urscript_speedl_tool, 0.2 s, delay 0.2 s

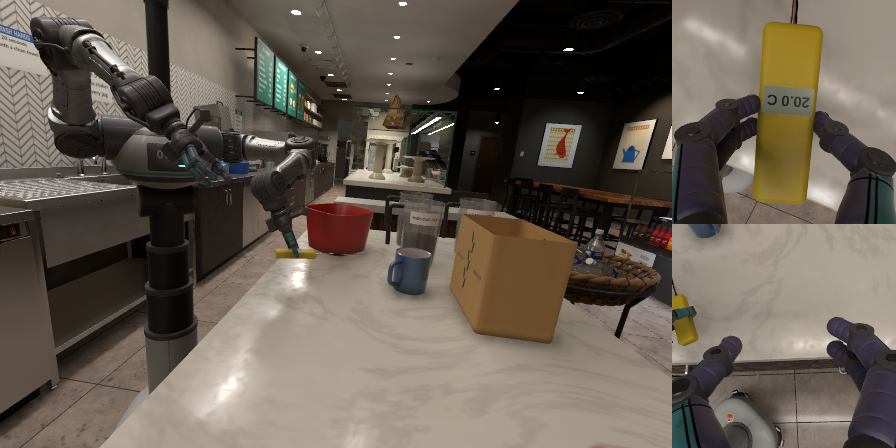R -201 56 539, 72 69 -8, -10 0 -99, 48, tips 0 -30 96, 8 29 97, -8 30 96. L -82 242 725, 39 92 9, 25 -2 -97, 27, tips 0 20 96, 8 -18 97, -8 -18 97. Camera 1176, 2 22 97, 100 -8 0

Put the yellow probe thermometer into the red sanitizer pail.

speedl(in_tool([0.000, 0.000, 0.000, 0.00, 0.00, 0.00]), a=5) # right
rq_move(107) # right
set_thumb([0.000, 0.000, 0.000]) # right
set_index([0.000, 0.000, 0.000]) # right
set_middle([0.000, 0.000, 0.000]) # right
speedl(in_tool([0.082, -0.016, -0.149, 0.03, -0.11, -0.26]), a=5) # left
rq_move(220) # left
set_thumb([0.000, 0.000, 0.000]) # left
set_index([0.000, 0.000, 0.000]) # left
set_middle([0.000, 0.000, 0.000]) # left
